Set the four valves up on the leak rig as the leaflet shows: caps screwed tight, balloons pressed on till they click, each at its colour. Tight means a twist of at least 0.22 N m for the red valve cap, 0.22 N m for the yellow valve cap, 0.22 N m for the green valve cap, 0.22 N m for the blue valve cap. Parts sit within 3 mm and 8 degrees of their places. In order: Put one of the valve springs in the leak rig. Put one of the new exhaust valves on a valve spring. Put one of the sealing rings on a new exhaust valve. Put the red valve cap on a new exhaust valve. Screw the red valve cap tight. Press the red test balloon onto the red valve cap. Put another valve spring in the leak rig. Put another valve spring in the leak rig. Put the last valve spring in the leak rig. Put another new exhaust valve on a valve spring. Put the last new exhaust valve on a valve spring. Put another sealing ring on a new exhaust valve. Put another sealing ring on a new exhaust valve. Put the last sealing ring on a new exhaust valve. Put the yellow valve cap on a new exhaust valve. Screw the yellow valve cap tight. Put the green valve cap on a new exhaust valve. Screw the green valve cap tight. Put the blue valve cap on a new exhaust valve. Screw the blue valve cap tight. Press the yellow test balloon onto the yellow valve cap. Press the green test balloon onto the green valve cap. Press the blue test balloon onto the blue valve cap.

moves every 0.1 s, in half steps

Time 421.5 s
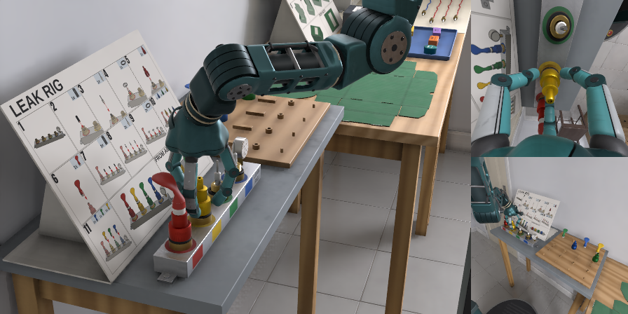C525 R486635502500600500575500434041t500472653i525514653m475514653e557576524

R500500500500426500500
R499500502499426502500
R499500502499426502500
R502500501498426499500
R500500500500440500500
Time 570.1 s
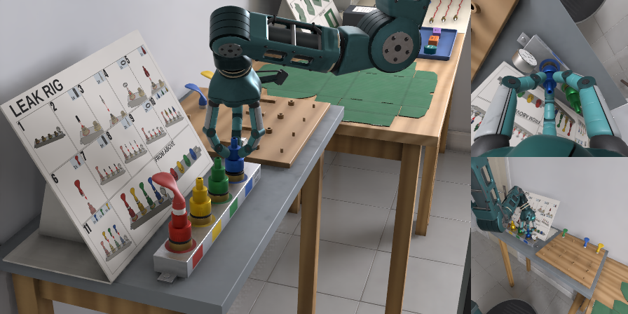C525 R501629540500600500488500401016t500485651i513508652m484509652e564579535

Ri475488484
Ri475488484
Rt500514493i481491489m521487487
Rt500505498i493497497m508495497
Rt500499500i501500500m499500500
Rt500499500
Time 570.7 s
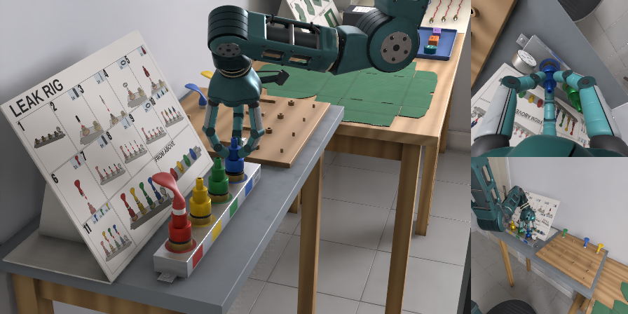C525 R501629540500600500486499401018t500484652i515508652m483510653e563579535

Rt500499499i501501499m498501499
Rt500498499i501501499
R500500500t500495500i504502500m496502500
Rt500494500i504502500m497502500
Rt500495501i504502500m498501500
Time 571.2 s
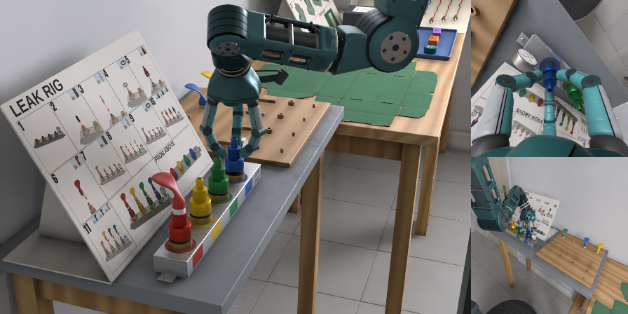C525 R501629540500600500486500401028t500479652i519511652m480512652e563579535

Ri502501500
hold
hold
R500500500501496498500
R500500500500466500500
R500500500500436500500
